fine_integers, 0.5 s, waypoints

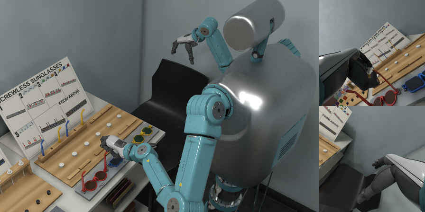R 485 -201 309, 0 0 -100, 100 0 0, 96, tips 15 -12 123, 21 106 124, 4 106 125. L 382 351 149, 50 9 -86, -84 -20 -51, 9, tips 18 -30 106, 18 -65 108, 7 -43 74. Base. Camera -411 990 1264, 49 -58 -65, -72 -69 7
48547,-20104,30878,-22208,-22218,3,9600,1503,-1191,12311,2121,10562,12426,404,10615,12531,38194,35108,14930,-21093,16798,-4883,920,1751,-2979,10616,1753,-6455,10809,664,-4342,7380,0,0,0

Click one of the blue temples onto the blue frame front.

48527,-20107,30883,-22210,-22219,3,9600,1501,-1190,12311,2123,10560,12426,403,10614,12531,41711,34314,18930,-21008,16776,-4773,897,1749,-2926,10592,1770,-6522,10808,664,-4331,7438,-2,-2,1
